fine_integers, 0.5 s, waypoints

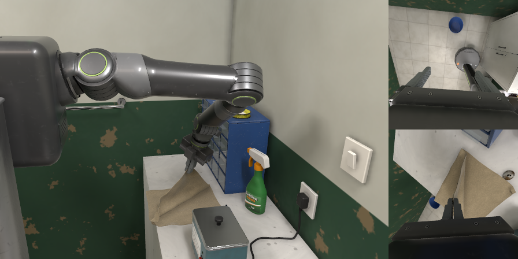R 305 -514 1037, 33 18 -93, -71 -60 -37, 2. L 310 319 1371, 0 0 -100, 0 -100 0, 110. Camera -749 -281 1576, 92 -22 -34, -22 -98 3
30478,-51365,103668,-25402,12093,-3173,232,31024,31888,137060,-31406,-1,41,11000

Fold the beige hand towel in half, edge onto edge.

24689,-55555,102156,-25494,11896,-5376,0,31054,31879,137066,-31413,3,17,11000
